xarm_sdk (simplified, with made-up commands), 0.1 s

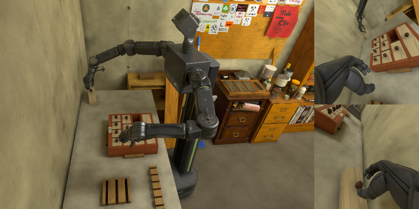R 589 -421 119, 1 0 -100, 67 74 0, 35, tips 13 16 105, 20 63 105, 5 63 105, -8 34 56, -18 33 50. L 493 311 231, 0 0 -100, -34 94 0, 30, tips 12 -18 104, 20 -60 105, 5 -61 105, -9 -34 56, -18 -33 50. Base. Camera 698 1030 1068, -34 -72 -61, -93 36 9
right.set_servo_cartesian([589.3, -420.5, 119.3, 179.9, 0.3, 138.0])
right.set_gripper_position(366)
right.move_thumb(13.0, 15.6, 104.8)
right.move_index(20.1, 62.7, 105.3)
right.move_middle(5.2, 63.1, 105.3)
right.move_ring(-8.0, 34.2, 55.6)
right.move_little(-17.8, 32.8, 50.1)
left.set_servo_cartesian([492.6, 310.9, 231.3, -179.8, 0.0, -159.9])
left.set_gripper_position(320)
left.move_thumb(12.3, -17.7, 104.1)
left.move_index(20.0, -60.2, 104.9)
left.move_middle(5.3, -61.0, 104.9)
left.move_ring(-8.7, -34.1, 55.8)
left.move_little(-18.3, -32.8, 50.4)
base.move(0.0, 0.0, 0.0)

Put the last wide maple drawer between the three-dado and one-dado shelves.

right.set_servo_cartesian([590.2, -421.7, 94.2, 179.9, 0.3, 138.0])
right.set_gripper_position(231)
right.move_thumb(13.1, 24.6, 104.8)
right.move_index(20.1, 54.7, 105.3)
right.move_middle(5.2, 55.1, 105.3)
right.move_ring(-8.0, 34.3, 55.7)
right.move_little(-17.7, 32.8, 50.1)
left.set_servo_cartesian([492.8, 310.7, 231.2, -179.8, -0.1, -159.9])
left.set_gripper_position(318)
left.move_thumb(12.2, -17.5, 104.1)
left.move_index(19.9, -60.3, 104.9)
left.move_middle(5.2, -61.1, 104.8)
left.move_ring(-8.7, -34.1, 56.1)
left.move_little(-18.1, -32.8, 50.4)
base.move(0.0, -0.1, 0.0)
